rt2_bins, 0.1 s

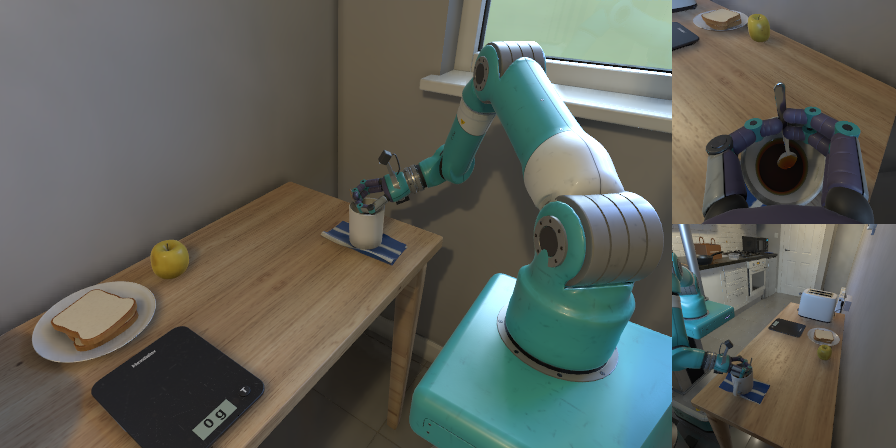R 511 -176 107, 71 57 -41, 66 -75 11, 0, tips 0 -9 107, 10 6 109, -10 5 108. Camera 58 492 564, 51 -67 -54, -80 -60 0

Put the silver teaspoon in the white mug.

0 128 128 128 128 128 128 254 128 128 128 128 129 129 128 128 128
